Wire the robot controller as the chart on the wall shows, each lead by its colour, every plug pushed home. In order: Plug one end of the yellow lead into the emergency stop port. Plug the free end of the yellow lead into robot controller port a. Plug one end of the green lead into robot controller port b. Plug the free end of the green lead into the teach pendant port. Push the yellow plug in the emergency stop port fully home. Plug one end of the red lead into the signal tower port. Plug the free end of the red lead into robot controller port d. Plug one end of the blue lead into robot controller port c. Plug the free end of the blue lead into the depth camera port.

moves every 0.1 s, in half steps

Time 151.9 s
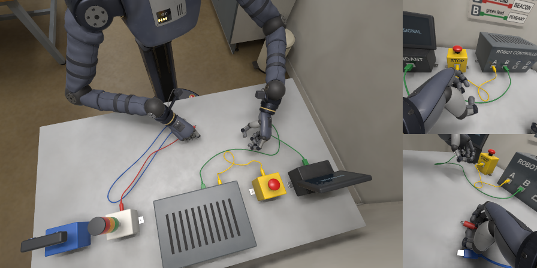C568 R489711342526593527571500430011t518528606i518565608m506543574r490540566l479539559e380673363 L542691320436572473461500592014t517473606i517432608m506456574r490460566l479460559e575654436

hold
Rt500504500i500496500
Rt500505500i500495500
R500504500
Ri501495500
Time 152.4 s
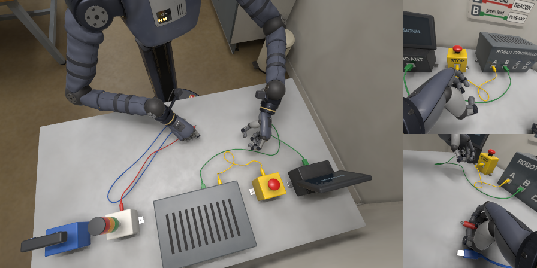C568 R489711342526593527571500430005t518532606i518561608m506543574r490540566l479539559e381673363 L542691320436572473461500592014t517473606i517432608m506456574r490460566l479460559e575654436

Ri501495500
Rt500502500
Rt500501499i500497499m500500499r500500499
Rt500506496i501494496m500500497r500500497l500500498
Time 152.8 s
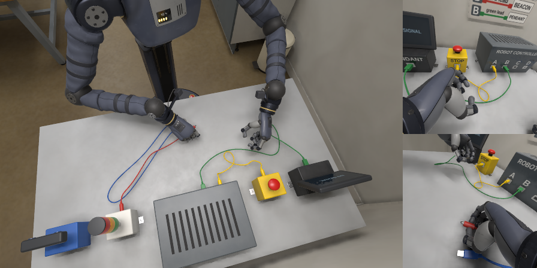C568 R489711341526593527571500430003t518533606i519558608m506543574r490540566l479539559e381673363 L542691320436572473461500592014t517473606i517432608m506456574r490460566l479460559e575654436

R500500500t501510494i502490494l500500497
R499486499i502491495m500500497r500500497
R499466499t500509497i501491496m500500497r500500497l501500497
R493444493t500505499i500494498m500500497r500500497
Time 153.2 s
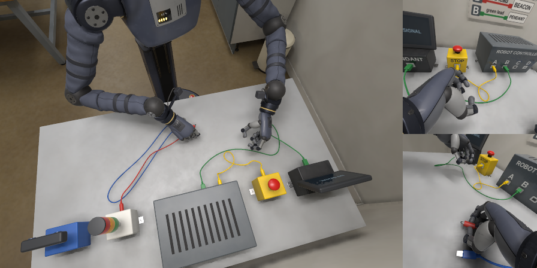C568 R489708341526593527571500430001t518535605i519558607m506543570r490540562l479539556e380672362 L542691320436572473461500592014t517473606i517432608m506456574r490460566l479460559e575654436

R487434488t500504499i500495498m500500497r500500497l501501498
R490454490m500500497r500500497l500500498
Rm500500497l500500498
Rm500500497r500501498l500500498
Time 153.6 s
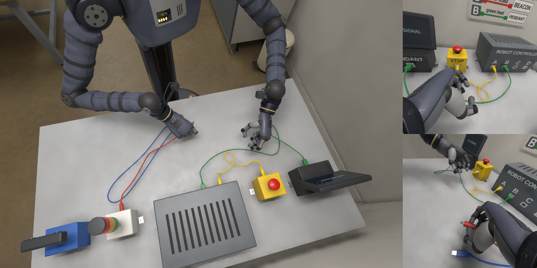C568 R487699340526593527571500430002t518534606i518558608m507543566r490540559l479539553e379670359 L542691320436572473461500592014t517473606i517432608m506456574r490460566l479460559e575654436

R500500500m500500497
R500498497
R494488483504510498500m500501498r499501499l500501499
R488476469511522497500
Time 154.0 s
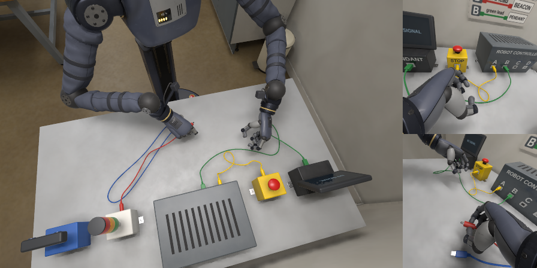C568 R487697338527592527569501428002t518534606i518558608m507544563r490541558l479540552e379670358 L542691320436572473461500592014t517473606i517432608m506456574r490460566l479460559e575654436

R485476469514530497500
R487482473514534497500t501504498m500501500r500501499l500501499e499504510
R487488473515536495500e499506513
R485490472515536495500e500508514
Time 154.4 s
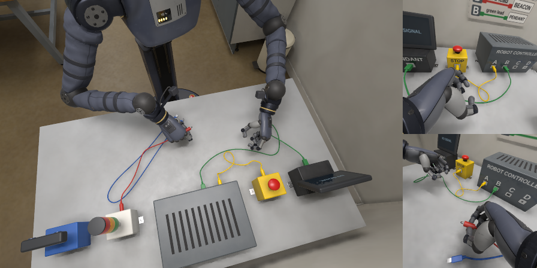C568 R484693332537588529550508414002t518534606i518558608m506545563r490542556l478541551e379670360 L542691320436572473461500592014t517473606i517432608m506456574r490460566l479460559e575654436

R484490471515534495500e505512515
R485490472514534497500e510512515
R485492472516534498500
R485494469517534497500
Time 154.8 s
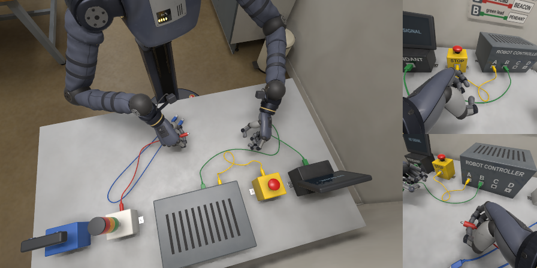C568 R481691326547584529527517405002t518534606i518558608m506545563r490542556l478541551e380672363 L542691320436572473461500592014t517473606i517432608m506456574r490460566l479460559e575654436

R484494468515536495500
R482494466514536497500
R482496466514534497500
R484500465514534497500 L500500500
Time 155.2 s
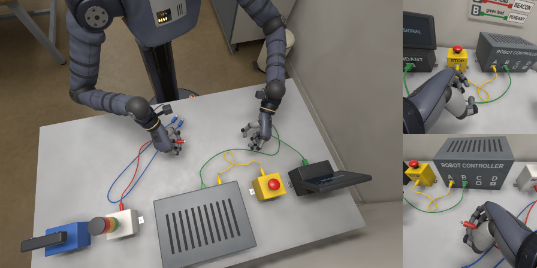C568 R478690318556579525503528404002t518534606i518558608m506545563r490542556l478541551e383675366 L542691320436572473461500592014t517473606i517432608m506456574r490460566l479460559e575654436

R485500466517536497500
R485500466517536497500
R485502466514534497500
R486504468514534497500
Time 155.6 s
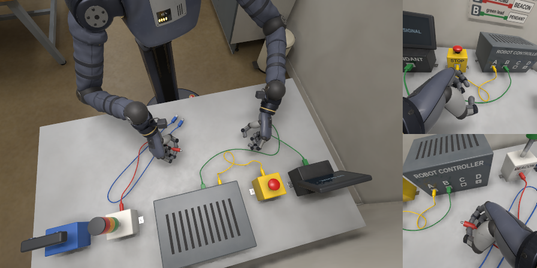C568 R475690311564575518479540411002t518534606i518558608m506545563r490542556l478541551e388678367 L542691320436572473461500592014t517473606i517432608m506456574r490460566l479460559e575654436

R486504465515536495500
R486506465515534495500
R485506464514534497500
R486508465516536498500
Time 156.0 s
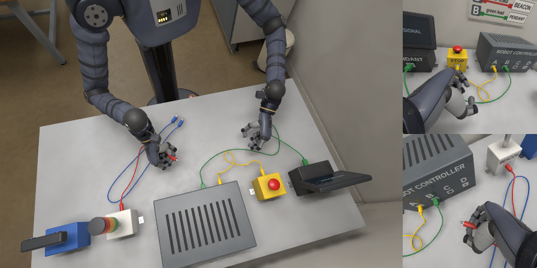C568 R472691303570571509459550424002t518534606i518558608m506545563r490542556l478541551e395680367 L542691320436572473461500592014t517473606i517432608m506456574r490460566l479460559e575654436

R489508465517536497500
R491510466515534495500e529504487
R491510466514534497500 Le504494498
R492512465514536497500
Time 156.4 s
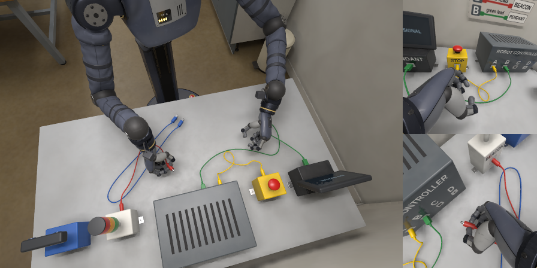C568 R470693295573569499443559443002t518534606i518558608m506545563r490542556l478541551e401681364 L542691320436572473461500592014t517473606i517432608m506456574r490460566l479460559e575654436

R493514463514536497500
R495516465517534497500
R498514465517534497500
R501512467514536497500
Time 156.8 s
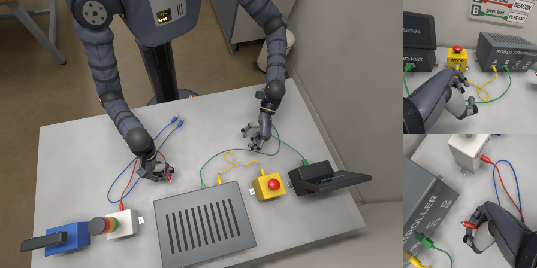C568 R469696287573567488433567467002t518534606i518558608m506545563r490542556l478541551e410681362 L542691320436572473461500592014t517473606i517432608m506456574r490460566l479460559e576654436

R502514469514536497500
R503516467514532497500
R505516466510522498500
R505514469504510498500
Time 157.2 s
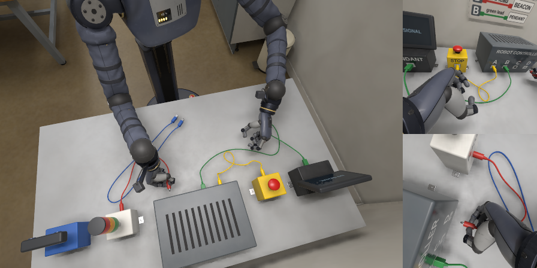C568 R470699279571567478430570489002t518534606i518558608m506545563r490542556l478541551e418680358 L542691320436572473461500592014t517473606i517432608m506456574r490460566l479460559e576654436

R501510482
hold
hold
R500498500
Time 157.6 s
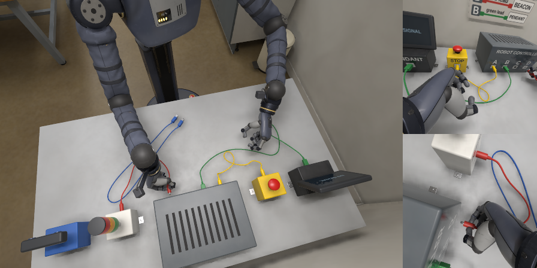C568 R470701277571567478430571490002t518534606i518558608m506545563r490542556l478541551e419679357 L542691320436572473461500592014t517473606i517432608m506456574r490460566l479460559e576654436

hold
R501500490
R501500482497498500500
R501498482
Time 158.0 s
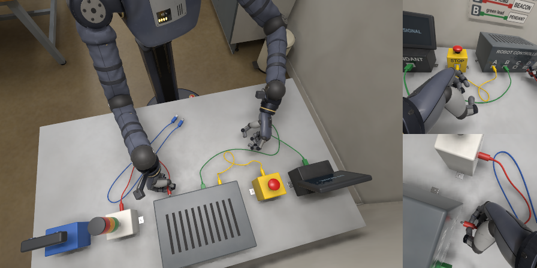C568 R470701275571567477430570489002t518534606i518558608m506545563r490542556l478541551e419678356 L542691320436572473461500592014t517473606i517432608m506456574r490460566l479460559e576654436

R501498487
R503500491
R501500493
R501500493
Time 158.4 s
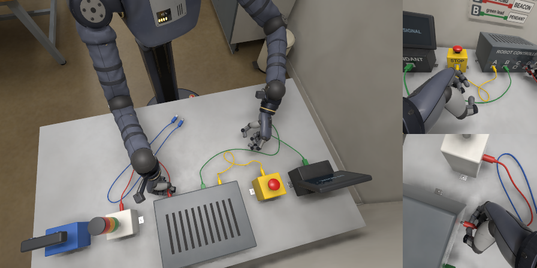C568 R471701273571567477430570489002t518534606i518558607m506545563r490542556l478541551e420678354 L542691320436572473461500592014t517473606i517432608m506456574r490460566l479460559e576654436

R501500493
R501500493
R501500493t501505498i501493497r500501499
R501500493t502507497i502492496
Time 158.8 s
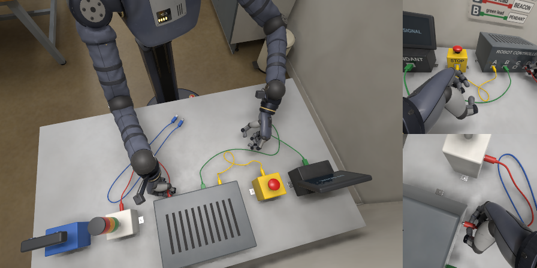C568 R471701272571567477430570489002t517534606i518558607m506545563r490542556l478541551e420677353 L542691320436572473461500592014t517473606i517432608m506456574r490460566l479460559e576654436

Rt502508497i502491495
Rt502509496i502490495
Rt502510496i501489494
Rt502513494i502487492
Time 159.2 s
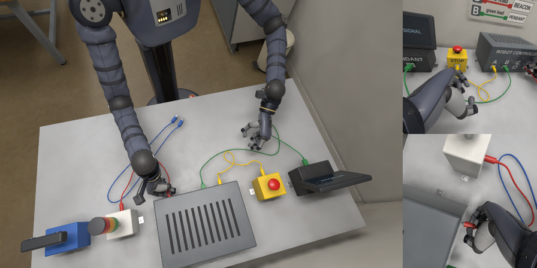C568 R471701271571567477430570489002t517535605i518557607m506545563r490543556l478541551e420677353 L542691320436572473461500592014t517473606i517432608m506456574r490460566l479460559e576654436

R503498491t503515492i503486491
R505496486t503516492i503485491
R508496483i502484491
R508496483e501492484
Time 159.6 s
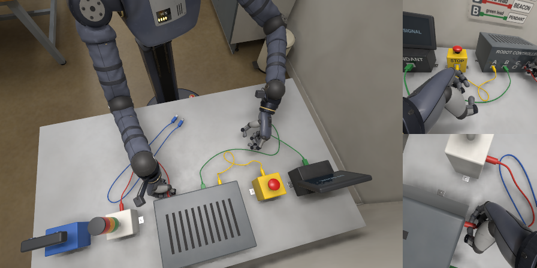C568 R471700270571567477430570489001t517536605i519558607m506545563r490543556l478541551e421677352 L542690321436572473461500592014t517473606i517432608m506456574r490460566l479460559e576654436

R505498480
R501500479
R502498480
R507500479
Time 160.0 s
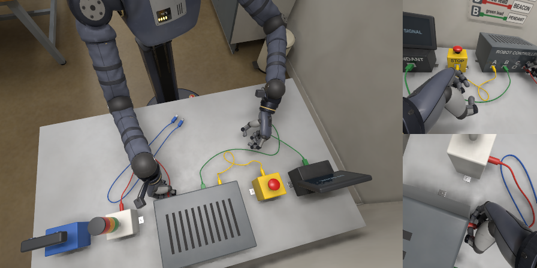C568 R472701269571567477430570489001t515536605i519558607m506545563r490543556l478541551e421676351 L542690321436572472461501592014t517473606i517432608m506456574r490460566l479460559e576654436

R507498479
R505496480
hold
hold
R501498490t502508497i501491496
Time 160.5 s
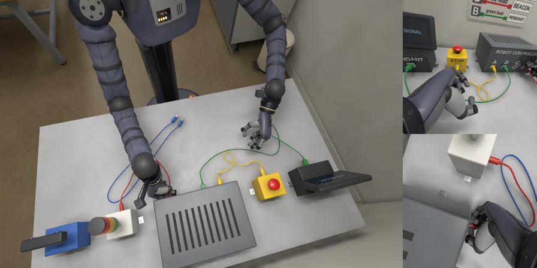C568 R472700269570567477430570489000t514536605i519558607m506545563r490543556l478541551e421676350 L542690321436572472461501592014t517473606i517432608m506456574r490460566l479460559e576654436

R498500496t500499500i500499500
R500502494t500498500i500501500
R500502497t500498500i500502500
R499502507t500497500i500503499
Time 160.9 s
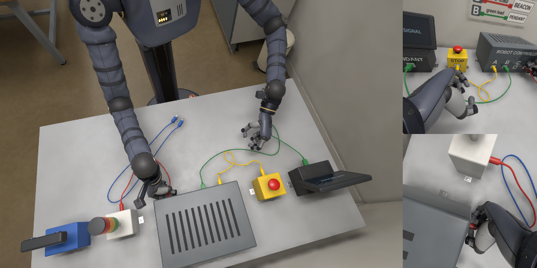C568 R472701269571567477430570489004t514534605i518560608m506545563r490543556l478541551e421676351 L543691320436572473461500592014t517473606i517432608m506456574r490460566l479460559e576654436

R495500520t501492501i499508499m500499503r500499502l500499501
R494500527t502491502i499508500m500499507r500498506l500499503
R495498526501500501500t503495501i499505501m500498507r500499504l501498506
R496498516t502499500m500499507r500497504l500500504
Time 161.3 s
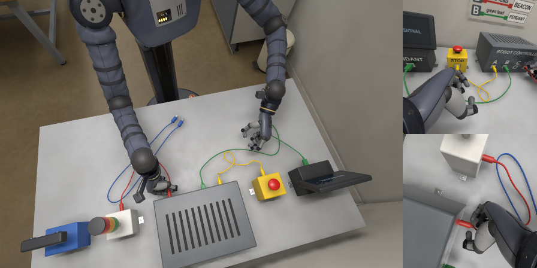C568 R470700273571567477430570489016t516525607i517568608m506544569r490541560l478540554e419678354 L542691320436572473461500592014t517473606i517432608m506456574r490460566l479460559e576654436

Rm500500505r500499505l500499502
Rt501501500l500500502
hold
Rr500500502
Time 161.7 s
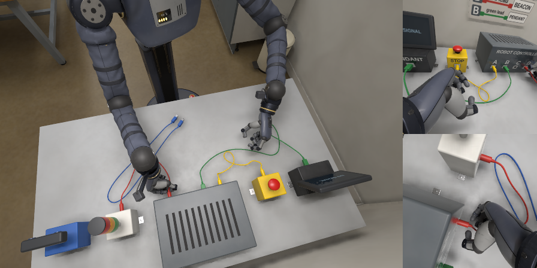C568 R470700274570567477429570489014t517526606i517568608m506543574r490540565l478539557e419678355 L542691320436572473461500592014t517473606i517432608m506456574r490460566l479460559e576654436

R500500500l500500502
Rr500500501
hold
R497498500l501500501
R487488507
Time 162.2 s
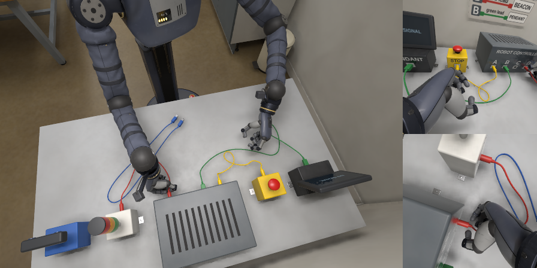C568 R470700274570567478429570489014t517526606i517568608m506544574r490540566l479539559e419678355 L542691320436572473461500592014t517473606i517432608m506456574r490460566l479460559e576654436

R475476515
R465460522
R463446528
R464436538e475500503
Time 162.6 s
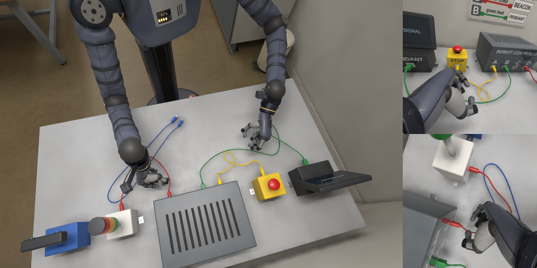C568 R462691279570567477429570489014t517526606i517568608m506544574r490540566l479539559e415679356 L542691320436572473461500592014t517473606i517432608m506456574r490460566l479460559e576654436

R470432543e477500501
R482454530
hold
R500498500
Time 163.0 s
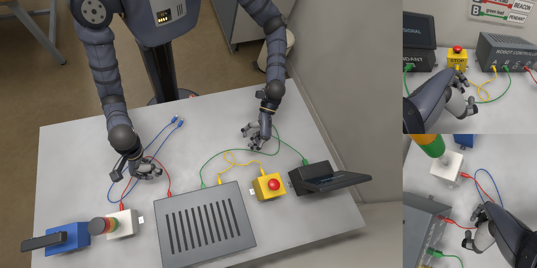C568 R459683284570567477429570489014t517526606i517568608m506544574r490540566l479539559e412679356 L542691320436572473461500592014t517473606i517432608m506456574r490460566l479460559e576654436

hold
hold
Rt500497504i499504505
Rt501488513i498515514
Rt500474517i498529516
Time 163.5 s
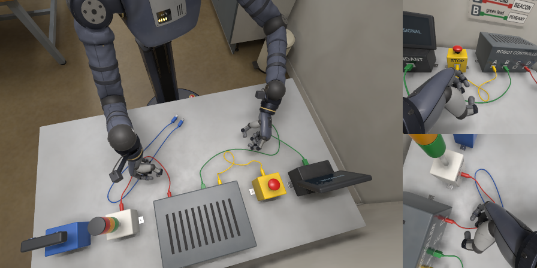C568 R459683284570567477429570489021t518523612i516573615m506544574r490540566l479539559e412679356 L542691320436572473461500592014t517473606i517432608m506456574r490460566l479460559e576654436

Rt499468512i499532509
Rt499475504
Rt498487500
Rt498494499
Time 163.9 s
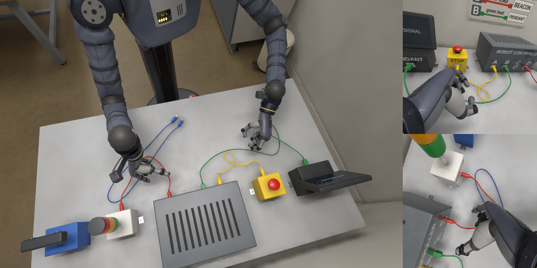C568 R459683284570567477429570489070t516490624i515605624m506544574r490540566l479539559e412679356 L542691320436572473461500592014t517473606i517432608m506456574r490460566l479460559e576654436

hold
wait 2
R502504518494488497500t500504501i500492502
R507508534489478497500t500511501i500484501
R504510537484472496500t500511501i500485501
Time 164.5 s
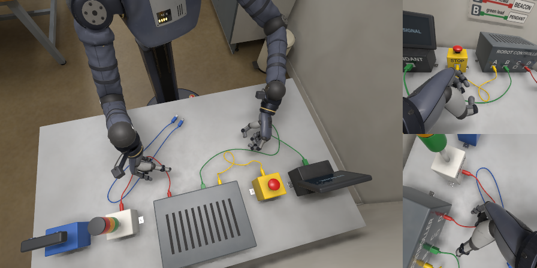C568 R460684288573566481431570481063t515493624i515597626m506544574r490540566l479539559e409680360 L542691320436572473461500592014t517473606i517432608m506456574r490460566l479460559e576654436

R502508532482468496500t500513500i500489500
R501506531482466496500t500511500i500488500
R504502531483466498500t500512500i500488500
R505502532484466496500t500512500i500489500
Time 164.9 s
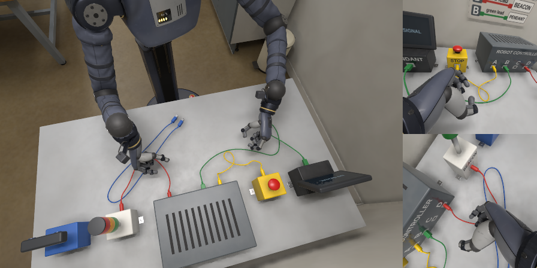C568 R461685295578562490441568456039t515508624i515580625m506544574r490540566l479539559e401682368 L542691320436572473461500592014t517473606i517432608m506456574r490460566l479460559e576654436

R507502534483466495500t500511500i500488500
R507502534482468496500t500510500i500495500
R505502532482468496500t500509500i500494500
R505504535483466498500t500502500i500498500
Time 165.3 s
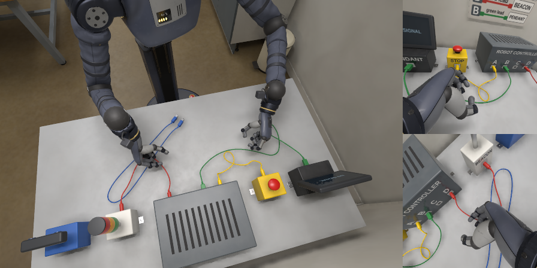C568 R462685303580559502456562435022t515520624i515571626m507544574r490540566l479539559e393682375 L542691320436572473461500592014t517473606i517432608m506456574r490460566l479460559e576654436

R505504535483466498500t501505499i501489498m500500499r500500499l500500499
R508502535483466495500t500502500i500498500m500500501r499500500l500499500
R508502535483468495500t500504500e460486525
R508504535482468496500t500506499i500496499m499500500
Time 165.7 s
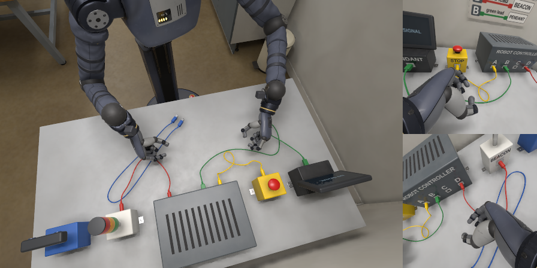C568 R464686311580558515476553419016t515524624i515566625m507543574r490540566l479539559e385680381 L542691320436572473461500592014t517473606i517432608m506456574r490460566l479460559e576654436

R505506535482466496500t501516496i502484495m500500497r500500497l500501498
R507504537483466495500t500501500i500501500m499500500r501500500l500501500
R507502537484468496500m500500501l500500501
R507504534483468498500
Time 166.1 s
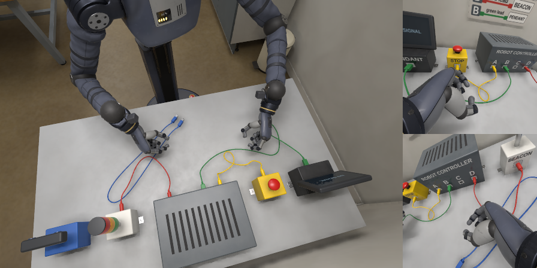C568 R465687319576559527499542409008t515530623i516563625m506543574r490540565l478539559e377676385 L542691320436572473461500592014t517473606i517432608m506456574r490460566l479460559e576654436

R507506534482466496500
R507508534483466495500
R507510534483466495500
R508510532483468498500
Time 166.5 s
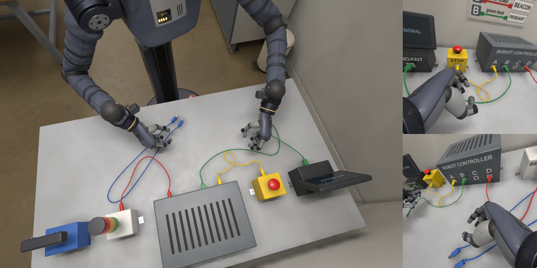C568 R466689327570561537523530407013t515527624i515567625m506543574r490540566l478539560e370672387 L542691320436572473461500592014t517473606i517432608m506456574r490460566l479460559e576654436

R508510530483468498500
R508510530483466495500
R506510528483466495500
R506512528483468498500
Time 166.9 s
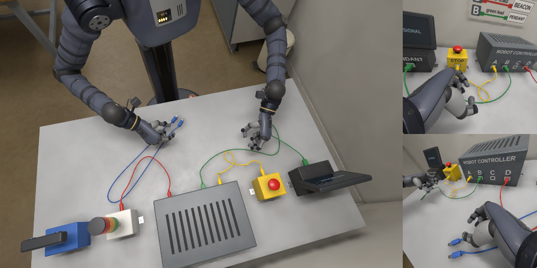C568 R468691333561565545546517413013t515527624i515567625m506543574r490540566l478539560e365668384 L542691320436572473461500592014t517473606i517432608m506456574r490460566l479460559e576654436

R506514528483468498500
R506516525482466496500
R506520522483466495500
R506524525487472496500
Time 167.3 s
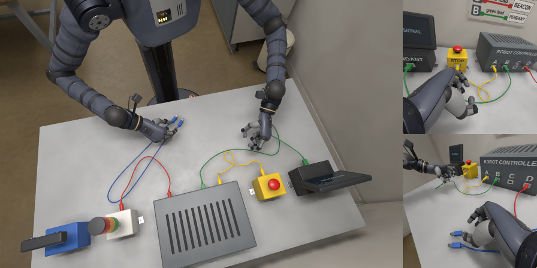C568 R469695339551570550567505426013t515527624i515567625m506543574r490540566l478539560e363666380 L542691320436572473461500592014t517473606i517432608m506456574r490460566l479460559e576654436

R505526524490480499500
R503518517493490499500
hold
hold
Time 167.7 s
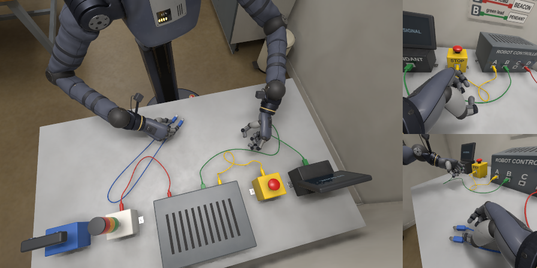C568 R469699343547572551573500432013t515527624i515567625m506543574r490540566l478539560e363665380 L542691320436572473461500592014t517473606i517432608m506456574r490460566l479460559e576654436

hold
R513508504500484500500e515510478
R524516506500470500500
R528522508500470500500
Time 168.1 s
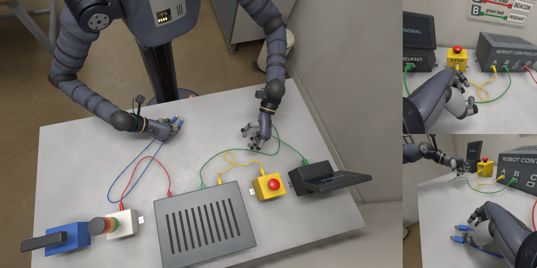C568 R471700344541572556580500440013t515527624i515567625m506543574r490540566l478539560e366667376 L542691320436572473461500592014t517473606i517432608m506456574r490460566l479460559e576654436

R523526511500478500500
R516526512500488500500
R507522510
R502514507
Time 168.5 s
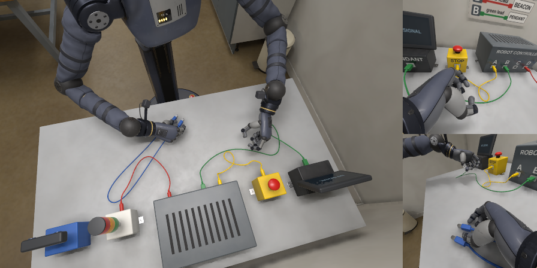C568 R475706346535572560586500449013t515527624i515567625m506543574r490540566l478539560e370670372 L542691320436572473461500592014t517473606i517432608m506456574r490460566l479460559e576654436

hold
hold
Rt499499500
Rt499503500i499497500
R500502500t500504500i500496500
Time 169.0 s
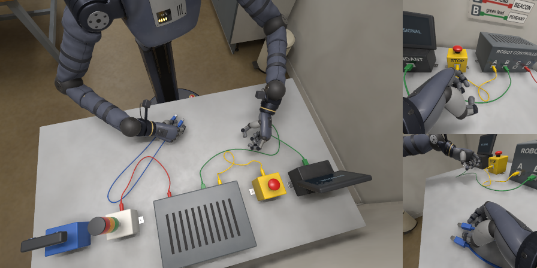C568 R475706346535572560586500449012t516528624i515566625m506543574r490540566l478539560e370670373 L542691320436572473461500592014t517473606i517432608m506456574r490460566l479460559e576654436

R500504500t499504500i500496500
Rt499504500i500495500
Rt499503500i500495500
Rt499504500i500495500
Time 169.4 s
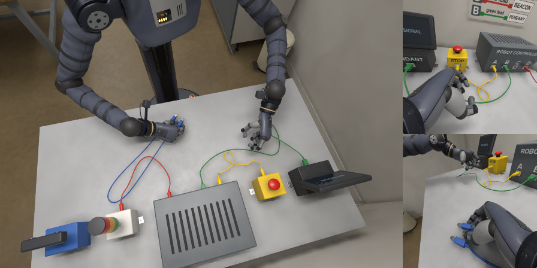C568 R475706346536572560586500449006t516532624i516561626m506543574r490540566l478539560e370670373 L542691320436572473461500592014t517473606i517432608m506456574r490460566l479460559e576654436

Rt499504500i500494500
Rt499504500i501494500
R500502500t499500500
R500488500t500505499i501494498l501500499
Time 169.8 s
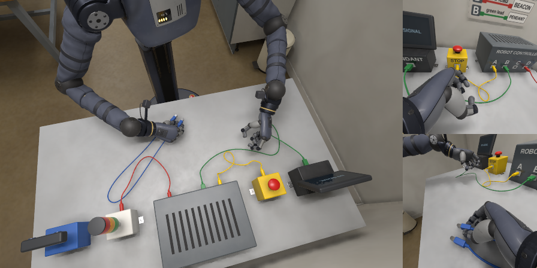C568 R475706346535572560586500449003t516533625i516558627m506543574r490540566l478539560e370670373 L542691320436572473461500592014t517473606i517432608m506456574r490460566l479460559e576654436

R500468500t500510497i502490496m500500497r500500498l501500497
R501444499t501513496i502490496r500500497
R501436499t501508498i501494498m500500497l501500497
R500456500t501506498i500495498m500500497r500500497l500500497
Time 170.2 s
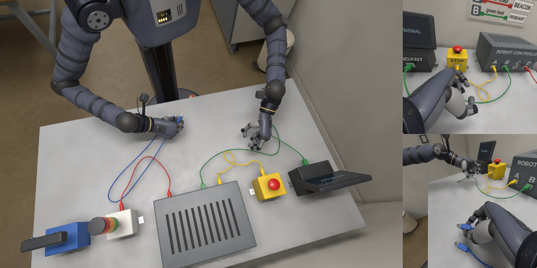C568 R475695346535572560586500449002t516534624i517557626m506544571r491540563l479539557e369668370 L542691320436572473461500592014t517473606i517432608m506456574r490460566l479460559e576654436

Rm500500497r500500497
Rm500500497l500501498
Rm500500497r499501498
Rl500501499
R501496499503502500500l500501499
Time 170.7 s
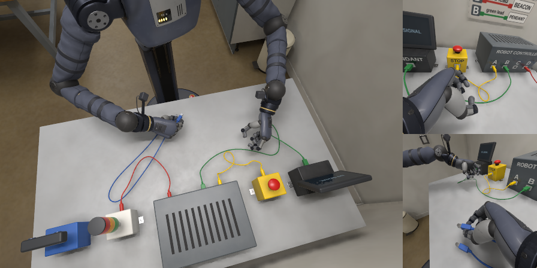C568 R475694346535572560586500449002t516534624i516558626m506544567r490540560l479540554e368667369 L542691320436572473461500592014t517473606i517432608m506456574r490460566l479460559e576654436

R502486486508508500500
R502478472516516498500r500501499
R499482469523520497500
R498488473527524495500
